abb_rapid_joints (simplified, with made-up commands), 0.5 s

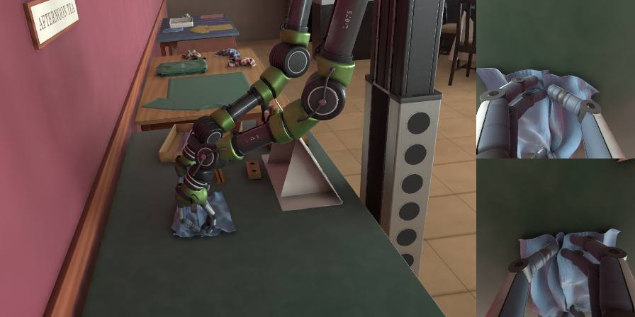R joints -19 7 59 -24 -30 -144, 512 -98 17, -1 0 -100, -100 0 1, 9, tips 0 -4 146, 12 30 146, -12 15 147. L joints -20 7 58 -25 -31 -142, 507 91 16, -1 0 -100, 100 1 -1, 8, tips 0 -3 142, 12 -34 146, -12 -21 145. Torso joints 840. Base. Camera 454 1189 743, -7 -90 -42, -99 11 -7
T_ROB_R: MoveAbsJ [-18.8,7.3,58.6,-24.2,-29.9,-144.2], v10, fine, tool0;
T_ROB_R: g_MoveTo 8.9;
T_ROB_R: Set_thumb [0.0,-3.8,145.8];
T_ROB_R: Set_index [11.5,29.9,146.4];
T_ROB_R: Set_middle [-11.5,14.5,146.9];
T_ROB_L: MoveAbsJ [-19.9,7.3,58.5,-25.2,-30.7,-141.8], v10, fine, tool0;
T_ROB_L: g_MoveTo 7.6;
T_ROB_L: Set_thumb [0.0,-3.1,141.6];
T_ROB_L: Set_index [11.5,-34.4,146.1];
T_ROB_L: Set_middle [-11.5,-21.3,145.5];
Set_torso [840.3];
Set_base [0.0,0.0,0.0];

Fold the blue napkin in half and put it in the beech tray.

T_ROB_R: MoveAbsJ [-18.8,7.5,57.9,-24.4,-29.7,-144.0], v10, fine, tool0;
T_ROB_R: g_MoveTo 0.5;
T_ROB_R: Set_thumb [0.0,4.2,140.8];
T_ROB_R: Set_index [11.5,21.9,144.4];
T_ROB_R: Set_middle [-11.5,5.5,143.9];
T_ROB_L: MoveAbsJ [-19.8,7.5,57.8,-25.8,-29.8,-141.3], v10, fine, tool0;
T_ROB_L: g_MoveTo 0.0;
T_ROB_L: Set_thumb [0.0,-4.4,141.8];
T_ROB_L: Set_index [11.5,-26.1,146.0];
T_ROB_L: Set_middle [-11.5,-17.8,145.4];
Set_base [0.1,0.1,0.0];
